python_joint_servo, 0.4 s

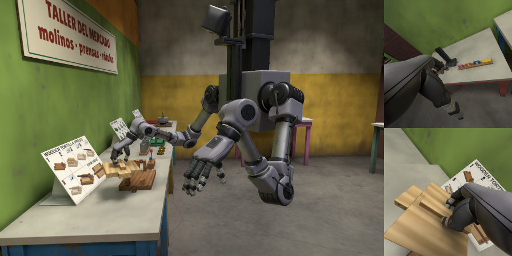R joints 5 37 112 28 -75 18, 509 -430 170, 4 0 -100, 100 -8 4, 19, tips 14 31 124, 22 65 125, 5 65 125, -12 43 55, -28 40 51. L joints 21 16 135 17 -115 13, 464 308 302, 3 -1 -100, -100 0 -3, 96, tips 15 12 123, 26 -106 124, 5 -106 125, -16 -106 122, -40 -102 103. Torso joints 518. Base. Camera 818 834 566, -50 -85 -17, -86 51 -1
right.servo_j([0.095, 0.645, 1.960, 0.494, -1.313, 0.311])
right.gripper.move(0.019)
right.move_thumb(0.014, 0.031, 0.124)
right.move_index(0.022, 0.065, 0.125)
right.move_middle(0.005, 0.065, 0.125)
right.move_ring(-0.012, 0.043, 0.055)
right.move_little(-0.028, 0.040, 0.051)
left.servo_j([0.366, 0.278, 2.358, 0.300, -2.015, 0.222])
left.gripper.move(0.096)
left.move_thumb(0.015, 0.012, 0.123)
left.move_index(0.026, -0.106, 0.124)
left.move_middle(0.005, -0.106, 0.125)
left.move_ring(-0.016, -0.106, 0.122)
left.move_little(-0.040, -0.102, 0.103)
torso.move(0.518)
base.move(0.000, 0.000, 0.000)

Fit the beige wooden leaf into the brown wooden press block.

right.servo_j([0.098, 0.645, 1.962, 0.493, -1.319, 0.310])
right.gripper.move(0.005)
right.move_thumb(0.021, 0.072, 0.102)
right.move_index(0.020, 0.043, 0.117)
right.move_middle(0.005, 0.044, 0.115)
right.move_ring(-0.012, 0.043, 0.056)
right.move_little(-0.027, 0.040, 0.051)
left.servo_j([0.363, 0.279, 2.360, 0.302, -2.012, 0.225])
left.move_index(0.026, -0.105, 0.124)
base.move(0.022, 0.024, -0.208)
